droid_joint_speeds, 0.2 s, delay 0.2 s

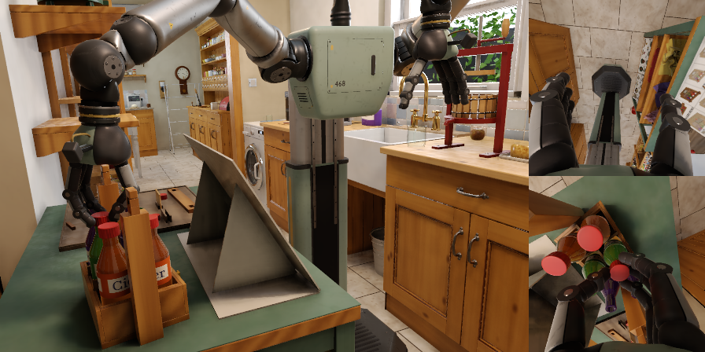R joints -54 140 -26 57 -9 56 -124, 499 -745 1033, -4 -10 -99, -35 -93 11, 24, tips 0 -18 144, 23 12 147, 0 24 148, -23 11 147. L joints 128 3 -105 90 -77 38 -94, 485 -44 1175, 0 0 -100, 0 -100 0, 126, tips 0 76 145, 23 -74 147, 0 -74 147, -23 -74 147. Torso joints 779. Base. Camera 1169 -717 1227, -91 35 -23, 37 93 -5

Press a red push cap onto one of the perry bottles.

[-0.02, -0.01, 0.01, -0.03, 0.01, 0.01, 0.00, 0.93, 0.000, 0.000, 0.000, 0.000, 0.000, 0.000, 0.000, 0.000, 0.000, 0.000, 0.000, 0.000, 0.00, -0.01, -0.01, -0.02, 0.00, 0.00, -0.01, 0.00, 0.000, 0.000, 0.000, 0.000, 0.000, 0.000, 0.000, 0.000, 0.000, 0.000, 0.000, 0.000, 0.000, 0.000, 0.000, 0.00]
